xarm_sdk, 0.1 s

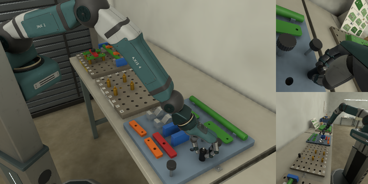R 195 -657 915, 0 1 -100, 18 -98 -1, 16, tips 16 32 124, 24 64 125, 6 62 125. Base. Camera -367 -760 1529, 71 45 -54, 50 -86 -6
arm.set_servo_cartesian([195.2, -657.3, 915.1, -179.7, 0.1, 10.4])
arm.set_gripper_position(141)
arm.move_thumb(15.9, 31.9, 123.6)
arm.move_index(24.0, 63.8, 124.6)
arm.move_middle(6.3, 61.8, 124.9)
base.move(0.0, 0.0, 0.0)

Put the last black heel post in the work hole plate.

arm.set_servo_cartesian([195.8, -657.0, 924.0, -179.7, 0.0, 10.5])
arm.set_gripper_position(12)
arm.move_thumb(17.1, 49.9, 117.6)
arm.move_index(22.5, 54.9, 121.9)
arm.move_middle(5.9, 52.1, 120.9)
